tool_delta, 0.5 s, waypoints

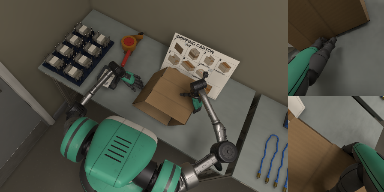R 351 1144 502, -38 89 24, 76 45 -47, 96, tips 15 -13 123, 21 103 125, 4 106 126, -13 107 122, -28 103 103. L -14 1296 673, -16 98 14, -98 -18 12, 31, tips 56 -104 75, 26 -146 92, 5 -154 100, -18 -145 98, -39 -123 85. Base. Camera 2122, 7 91 42, 100 -8 0

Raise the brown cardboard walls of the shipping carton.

R501467502500500500499t500502501i500502500m500500500r500500500l500501499 L500499500500500500499t500500500i502499501m499501502r501500500l500500500
